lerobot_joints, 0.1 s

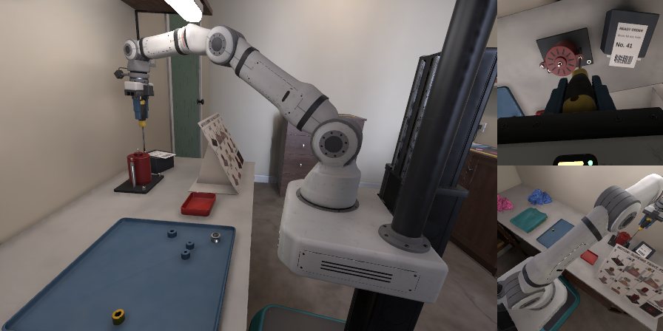R joints 14 52 45 0 83 -17, 749 -175 1045, 1 0 -100, 5 -100 0, 33. Torso joints 484. Base. Camera 156 613 1164, 19 -93 -31, -97 -22 6
{"j1.pos": 14.4, "j2.pos": 51.6, "j3.pos": 45.1, "j4.pos": 0.5, "j5.pos": 82.6, "j6.pos": -17.2, "grip.pos": 30, "t1.pos": 484.2, "forward.pos": 0.0, "left.pos": 0.0, "turn_left.pos": 0.0}

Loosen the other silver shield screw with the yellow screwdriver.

{"j1.pos": 14.4, "j2.pos": 52.6, "j3.pos": 44.1, "j4.pos": 0.4, "j5.pos": 83.3, "j6.pos": -31.6, "grip.pos": 22, "t1.pos": 484.0, "forward.pos": 0.0, "left.pos": 0.0, "turn_left.pos": 0.0}
